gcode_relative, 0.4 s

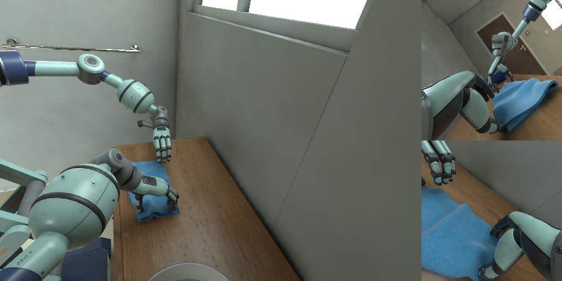R 537 -179 21, 2 0 -100, 100 -1 2, 70, tips 15 5 125, 21 89 126, 4 91 125, -13 85 121. L 588 20 35, -6 -63 -77, 6 77 -63, 47, tips 15 -17 124, 21 -79 125, 4 -79 125, -13 -80 122. Camera 473 -627 548, 37 76 -53, 92 -37 11

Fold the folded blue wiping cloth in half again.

T1 G91 G1 X0.0 Y0.0 Z0.0 A0.0 B0.0 C0.0 S69.7
T2 G91 G1 X0.0 Y0.0 Z0.0 A0.0 B0.0 C0.0 S51.6
T2 M100 (thumb) 0.8 2.1 0.6
